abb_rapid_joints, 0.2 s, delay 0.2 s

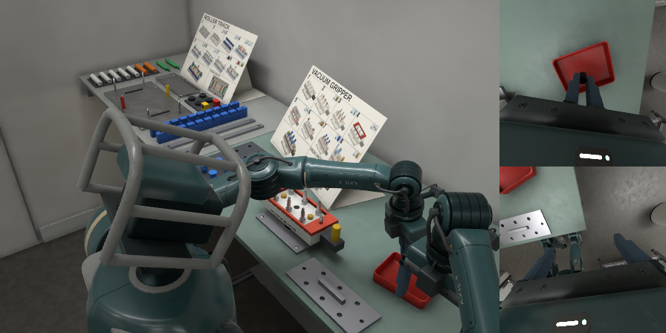R joints 125 59 -88 104 -63 115 -128, 376 -282 200, 0 0 -100, 0 -100 0, 110. L joints 106 -12 -94 41 -79 86 -147, 567 -103 88, 17 -11 -98, -36 -93 4, 13. Torso joints 256. Base. Camera -160 -534 821, 48 69 -54, 82 -57 -1
T_ROB_R: MoveAbsJ [124.6,58.5,-88.2,104.3,-62.9,114.9,-127.9], vmax, fine, tool0;
T_ROB_R: g_MoveTo 110.0;
T_ROB_L: MoveAbsJ [105.6,-11.8,-93.7,41.2,-79.1,86.0,-147.4], vmax, fine, tool0;
T_ROB_L: g_MoveTo 13.2;
Set_torso [255.9];
Set_base [0.0,0.0,0.0];

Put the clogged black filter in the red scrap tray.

T_ROB_L: MoveAbsJ [103.7,-9.9,-94.7,46.2,-80.1,83.6,-145.4], vmax, fine, tool0;
T_ROB_L: g_MoveTo 7.6;
Set_base [-0.1,0.1,0.0];
